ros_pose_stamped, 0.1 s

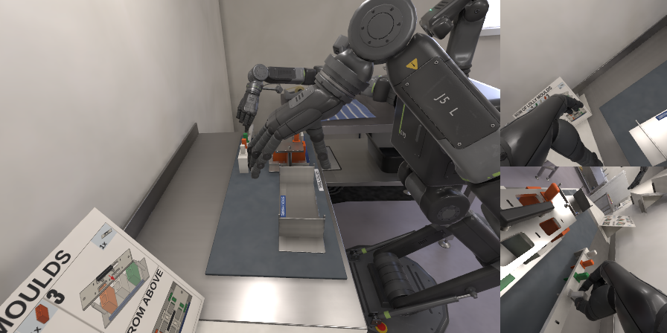R 629 -206 113, 34 0 -94, -1 100 0, 1, tips 15 33 124, 16 56 126, 7 44 69, -10 40 62, -21 39 56. L 479 380 302, 0 0 -100, -100 0 0, 96, tips 15 12 123, 21 -106 124, 4 -106 125, -13 -107 122, -28 -104 102. Base. Camera 501 747 534, 11 -84 -54, -99 -8 -8
right_pose: {position: {x: 0.6289, y: -0.2056, z: 0.1131}, orientation: {x: -0.003, y: 0.985, z: 0.000, w: 0.174}}
right_gripper: {position: 0.0015}
right_thumb: {thumb_x: 0.0153, thumb_y: 0.0335, thumb_z: 0.1242}
right_index: {index_x: 0.0160, index_y: 0.0560, index_z: 0.1259}
right_middle: {middle_x: 0.0066, middle_y: 0.0439, middle_z: 0.0693}
right_ring: {ring_x: -0.0096, ring_y: 0.0403, ring_z: 0.0616}
right_little: {little_x: -0.0206, little_y: 0.0395, little_z: 0.0557}
left_pose: {position: {x: 0.4794, y: 0.3799, z: 0.3020}, orientation: {x: 0.707, y: -0.707, z: -0.001, w: 0.001}}
left_gripper: {position: 0.0960}
left_thumb: {thumb_x: 0.0151, thumb_y: 0.0120, thumb_z: 0.1231}
left_index: {index_x: 0.0211, index_y: -0.1057, index_z: 0.1242}
left_middle: {middle_x: 0.0040, middle_y: -0.1062, middle_z: 0.1253}
left_ring: {ring_x: -0.0125, ring_y: -0.1069, ring_z: 0.1215}
left_little: {little_x: -0.0281, little_y: -0.1044, little_z: 0.1022}
base: {forward: 0.0000, left: 0.0000, turn_left: 0.000}

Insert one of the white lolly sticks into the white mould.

right_pose: {position: {x: 0.6288, y: -0.2058, z: 0.1451}, orientation: {x: -0.003, y: 0.985, z: 0.000, w: 0.174}}
right_gripper: {position: 0.0000}
right_thumb: {thumb_x: 0.0163, thumb_y: 0.0414, thumb_z: 0.1224}
right_index: {index_x: 0.0170, index_y: 0.0472, index_z: 0.1229}
right_middle: {middle_x: 0.0066, middle_y: 0.0439, middle_z: 0.0663}
right_ring: {ring_x: -0.0096, ring_y: 0.0403, ring_z: 0.0586}
right_little: {little_x: -0.0206, little_y: 0.0392, little_z: 0.0543}
left_pose: {position: {x: 0.4791, y: 0.3799, z: 0.3020}, orientation: {x: 0.707, y: -0.707, z: -0.001, w: 0.001}}
base: {forward: 0.0001, left: -0.0001, turn_left: 0.000}
